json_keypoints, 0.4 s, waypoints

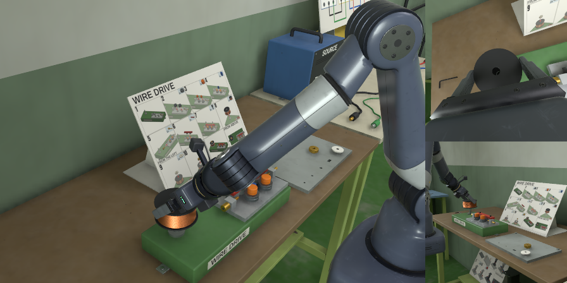R 485 305 140, 70 1 -72, 3 -100 1, 99. Base. Camera -40 824 719, 55 -67 -49, -76 -65 4
{"arm": {"points": [401.3, 303.9, 226.3, 483.1, 365.0, 139.5, 486.3, 245.8, 140.6]}, "base": [0.0, 0.0, 0.000]}

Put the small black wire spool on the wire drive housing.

{"arm": {"points": [400.4, 304.5, 217.8, 482.6, 360.9, 131.5, 485.6, 251.7, 132.1]}, "base": [0.1, 0.1, 0.000]}
